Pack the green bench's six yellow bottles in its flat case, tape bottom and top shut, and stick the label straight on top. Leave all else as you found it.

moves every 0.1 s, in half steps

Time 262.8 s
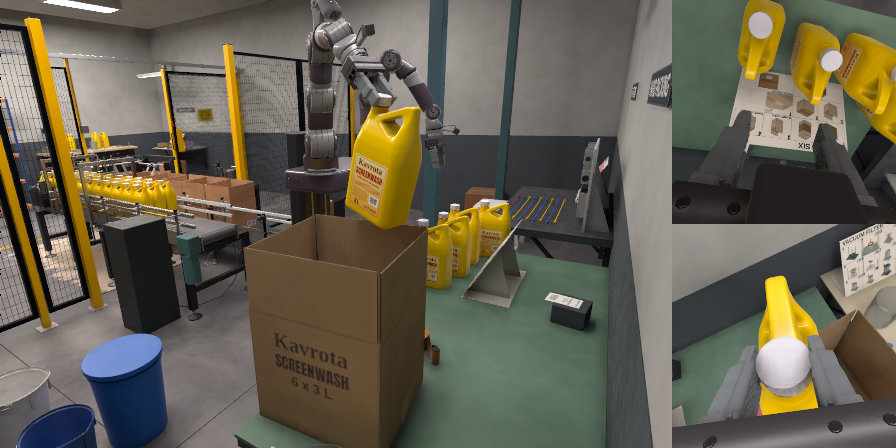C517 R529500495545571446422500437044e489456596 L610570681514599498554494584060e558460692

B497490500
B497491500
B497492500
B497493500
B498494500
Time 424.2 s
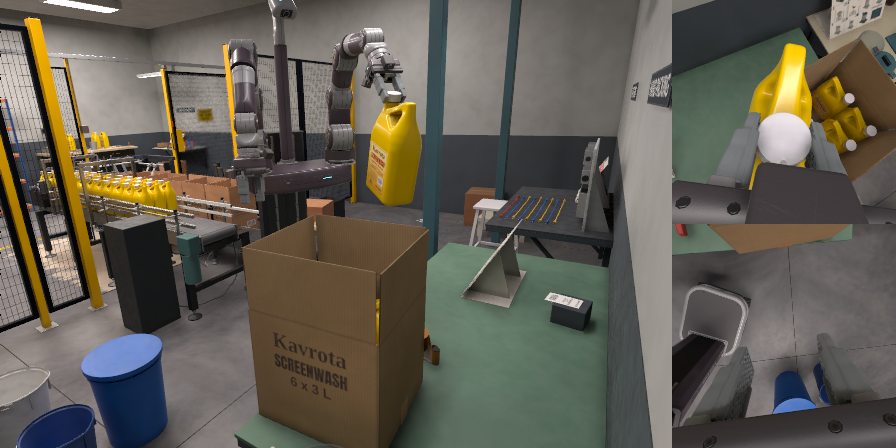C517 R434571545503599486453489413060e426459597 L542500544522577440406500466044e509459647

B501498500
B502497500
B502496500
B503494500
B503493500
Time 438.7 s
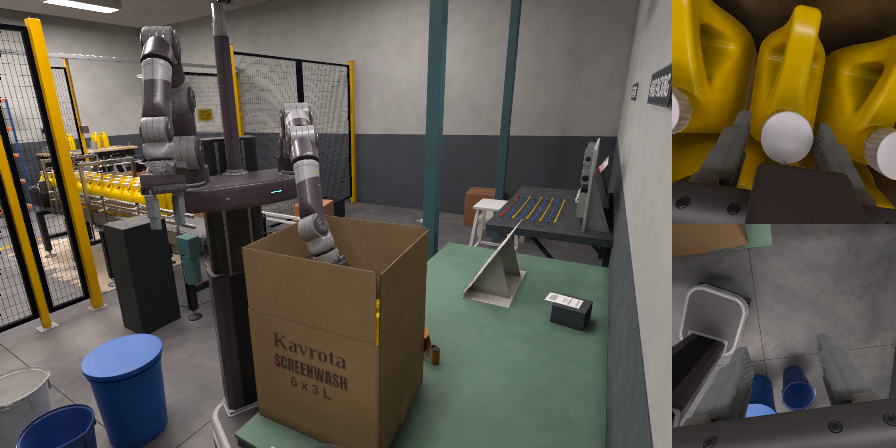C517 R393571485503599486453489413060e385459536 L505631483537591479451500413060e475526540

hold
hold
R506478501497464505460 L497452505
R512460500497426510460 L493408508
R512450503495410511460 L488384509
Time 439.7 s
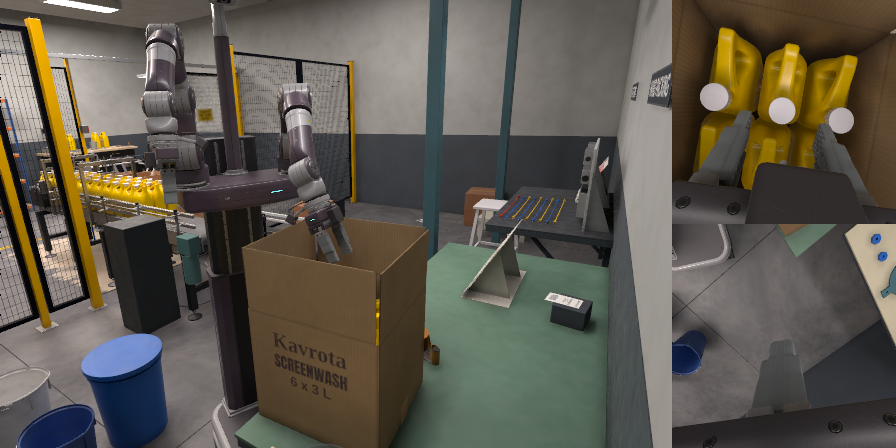C517 R398555484504598483557484419000e384455548 L500593486537590479450500413060e471495550

R513484501494410513500 L490386508
R514492504493410515500 L492388509502500501460
R514498504493410515500 L501396522502500501460
R512498503493410515500 L513408536503502502460
R513498501493410515500 L532430559507504504500
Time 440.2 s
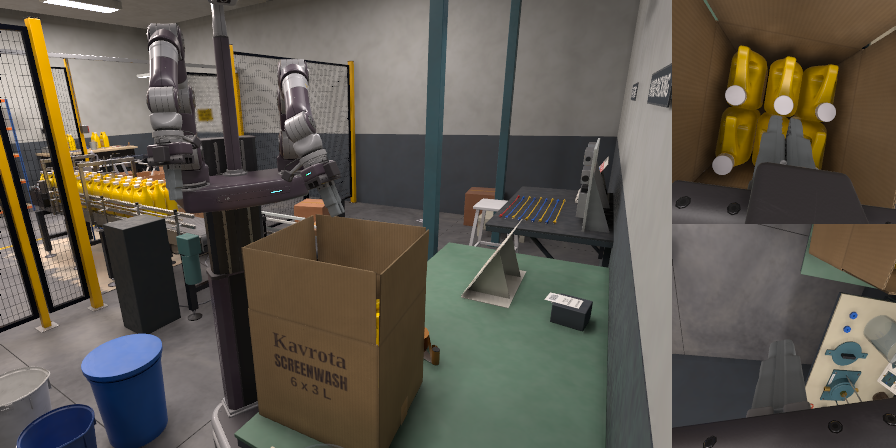C517 R401553484506598481599492488000e384455549 L500566489536591479450500414000e469478561

R515498502493416515500 L548454583510508506500
R510498503495446511500 L554464596512508507500
L552466599510508506500
L544466601509510508500
L537468604509510508500
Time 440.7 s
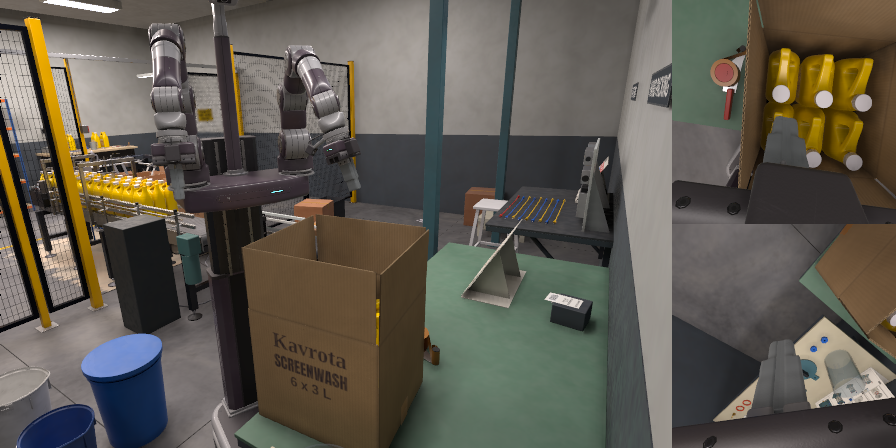C517 R403553484506598481596500528000e384455549 L512556512529594483443503418000e473467579

L533476607509510508500
Re500502500 L527486610508510507500e498468562
Re499504502 L520494613506510509500e494464557
Re499504502 L515498614506510509500e491466553
L508500615504512509500
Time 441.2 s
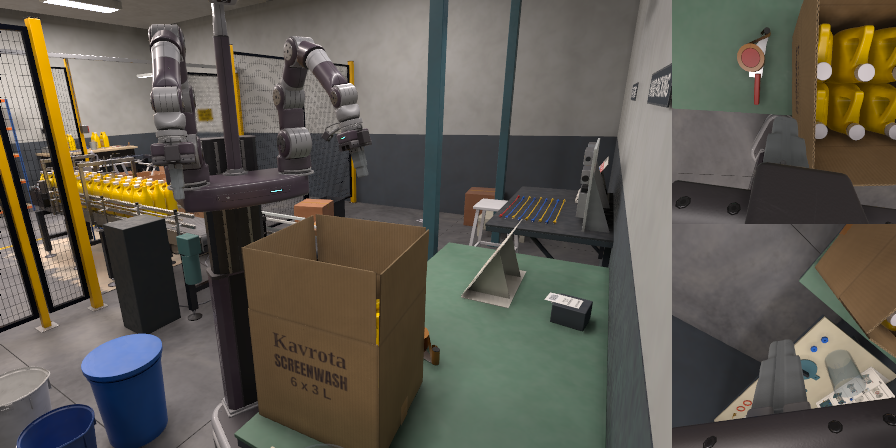C517 R403553484506598480596500528000e384456549 L519553540520597485435502424000e472459595

L501500606502510508500
L498500569504506505500
L498498529
hold
hold
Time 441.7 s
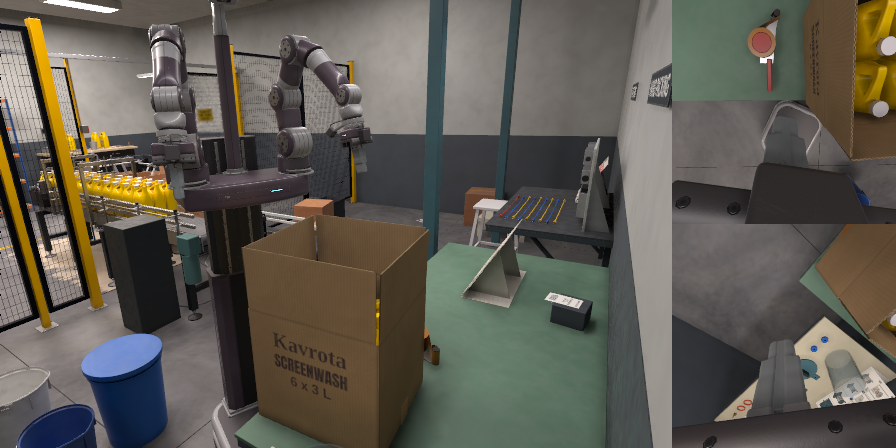C517 R403553484506598480596500528000e384456549 L519553555515598485431500428000e469457602

L501500498500500500500
hold
B501497503
B503490514
B505480528
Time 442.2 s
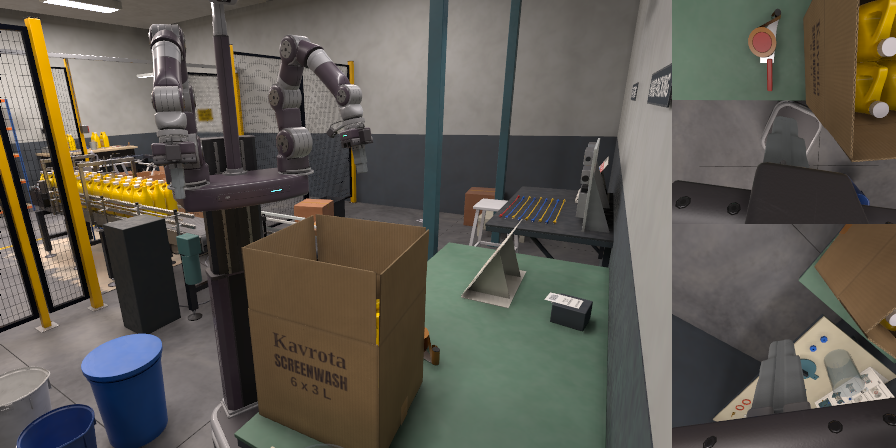C517 R404553484506598480596500529000e384456548 L519553556515598486432500427000e467457602

L493498496 B508469543
B512460555
B515453565
B516449571
B517447574
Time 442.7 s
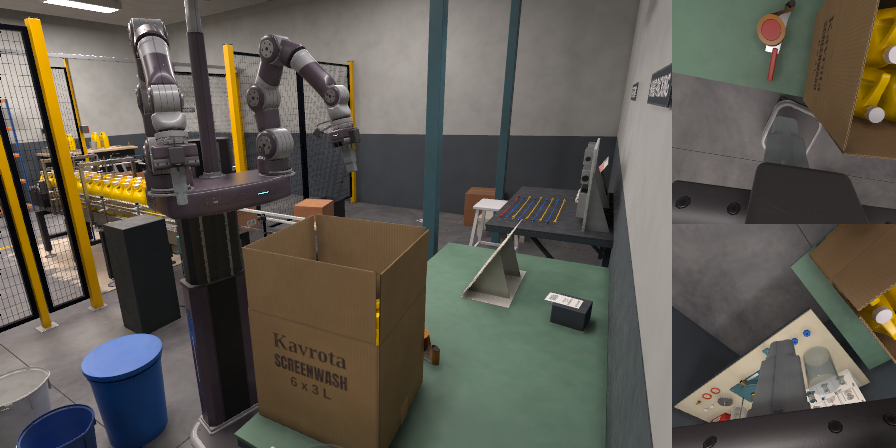C517 R412553466510598482588500548000e381456526 L510553560518598489448500415000e451457596

R504498501500498500500 B517447574
B516449571
R504500502 B514454564
B512462554
B509471541
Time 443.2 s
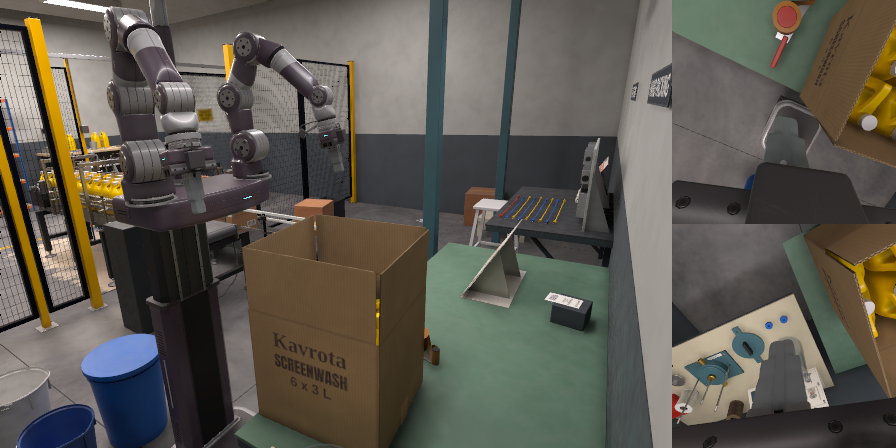C517 R428554448514598485573500568000e383456499 L500553563520598494470500405000e434457584

B506481526
B502491512
hold
hold
hold
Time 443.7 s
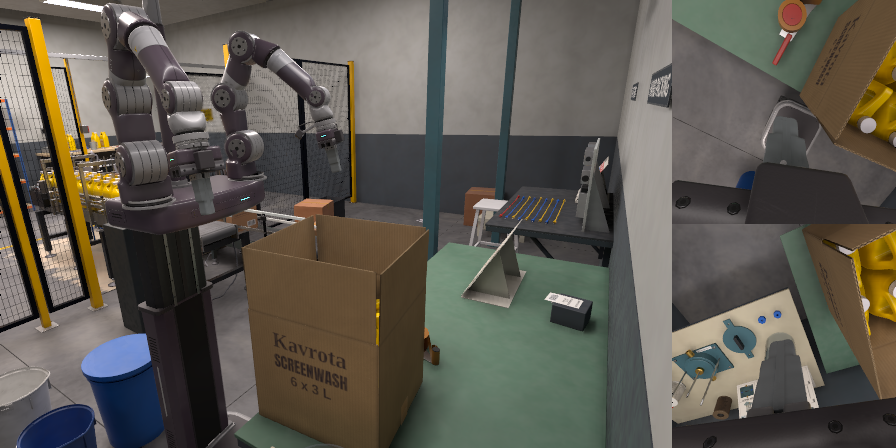C517 R433553447515598486570500572000e384456494 L499553565520598495475500403000e432457581

hold
hold
hold
hold
hold
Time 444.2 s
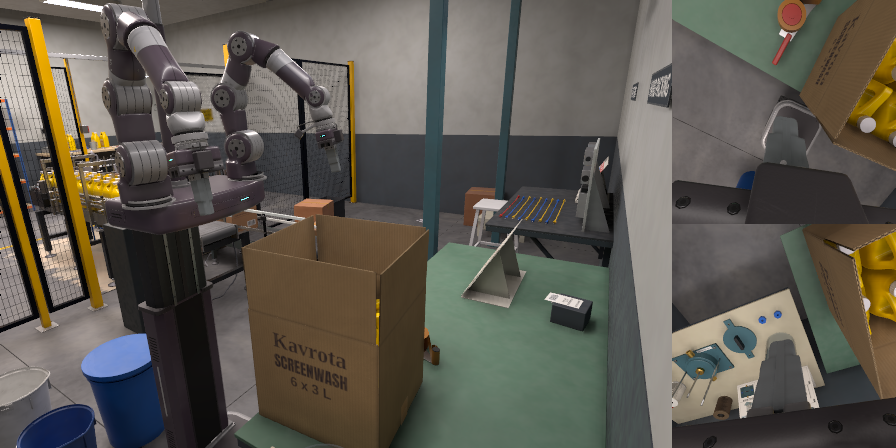C517 R432553446515598486570500572000e384456494 L499553564520598495475500403000e432457581

hold
R499502503 L499504503
R498516501e500518500 L498516501e500518500
R499534498e500536500 L497532499e498536501
R499546498e500546500 L499546498e500546500
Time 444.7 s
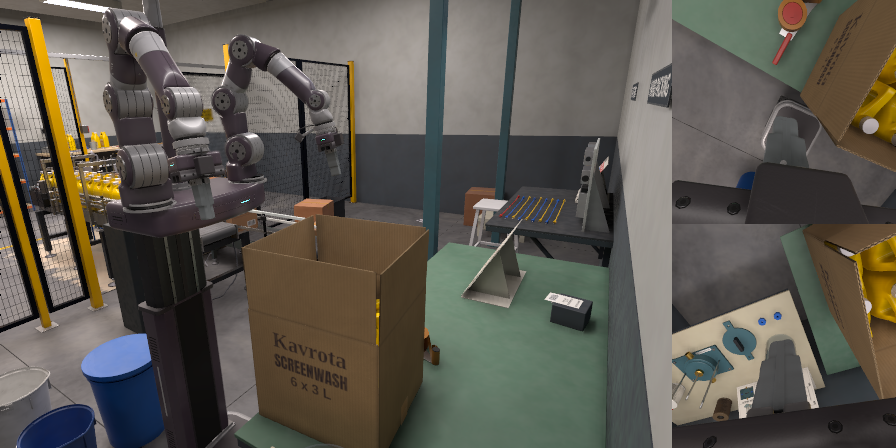C517 R432557446515598486570500572000e384459494 L499557565520598495475500403000e432460581

R500552500e503546496 L500552500e506546499
R498550501e503544496 L498550501e504544500
R498544501e500542500 L498544501e500542500
R498530501e496540505 L498532501e494540501
R498514501e494528506 Le492528502
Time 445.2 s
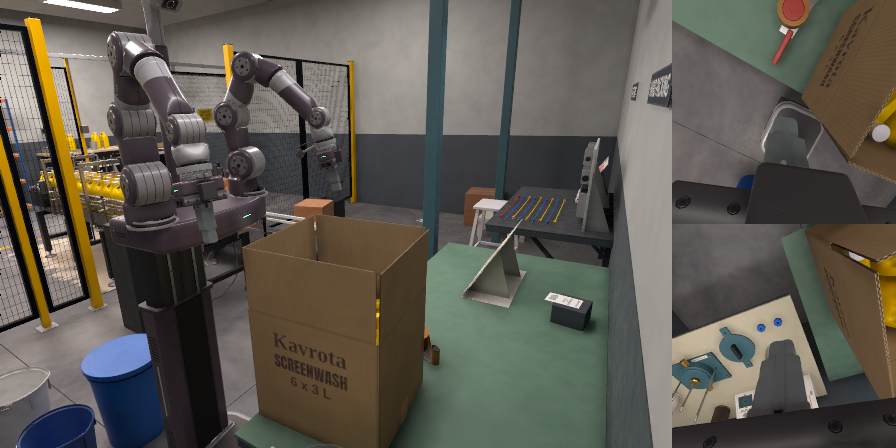C517 R432569446515598486570500572000e384471493 L499569565520598495475500403000e432472581

R498502501
L498498501
hold
hold
R530506504497466504500 L516508471499508498500
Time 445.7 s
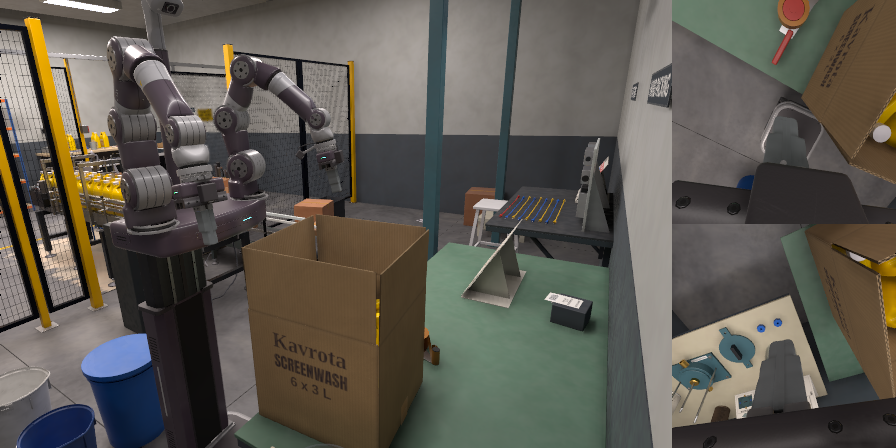C517 R432570446515598486570500572000e384472494 L499569565520598495475500403000e431473581

R560512505493434508500e520506486 L530514439498516497500e547498478
R577516507492418509500 L536516422498520497500e555500471
R581516509492416509500 L534518421498520497500e549506468
R580516512491416508500e562504472 L528514420497520495500e526508481
R577514519490416506500e537500484 L523510418497520495500e534514467
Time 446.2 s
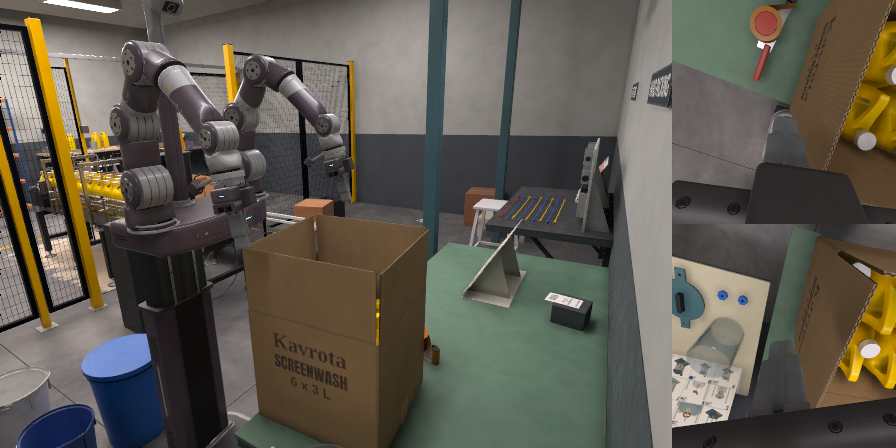C517 R451573448515598489509510599000e396475487 L507574546522597491460500408000e443475575

R575508527491416505500e554514486 L517506417497520495500e522508478
R577502530492416507500e531510494 L513504417495520496500e528512464
R579500534491416505500e553518496 L510500416495520496500e516508479
R579500538491416505500e531512498 L509498414495520496500e522514462
R578498541491416505500e550520504 L505496412495520496500e513508479
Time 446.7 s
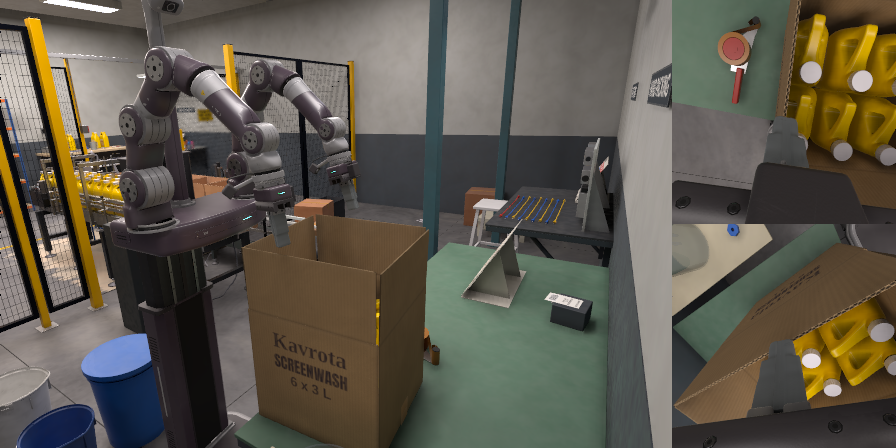C517 R471575456516598492438516577000e410480486 L511575525523596485445500417000e450479565

R571504540491422505500 L501504421496518497500
R539538517494450501500 L504538459498508497500
R504574491497480499500 L510574501499498498500
R483584473 L514584529497492499500
R475572464497500499500 L520572539497490499500
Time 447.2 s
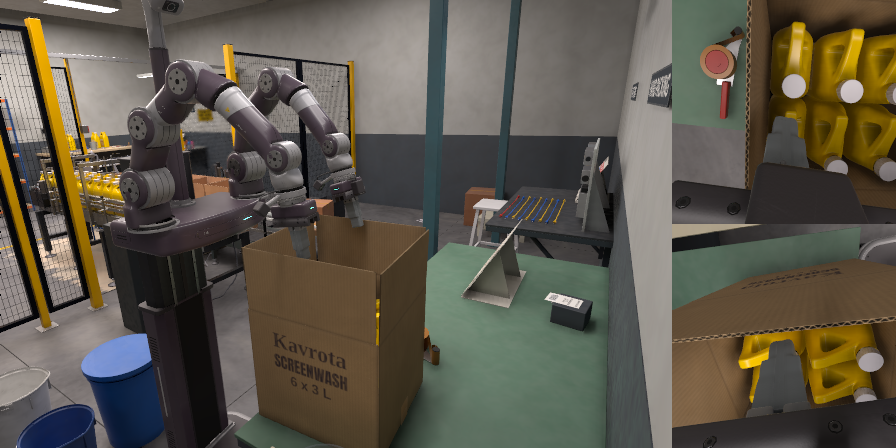C517 R479587458515599494414516548000e420487483 L513587517524596483441500419000e457485558

R470546455 L525546548499488498500
R467524450496502500500 L527524556500484500500
R465514446 L529512559500482500500
R468504451 L525504552502484499500
R488466484 L505468518502496499500
